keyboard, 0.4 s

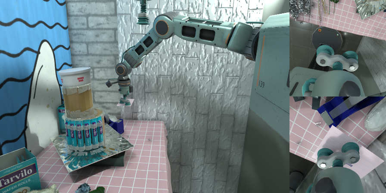R -108 358 1077, 0 100 0, -69 0 72, 0. L -3 -27 599, 0 100 0, 10 0 100, 40. Camera 514, 0 28 96, 100 0 0

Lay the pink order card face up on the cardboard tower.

R> a15 f2 s24 q16
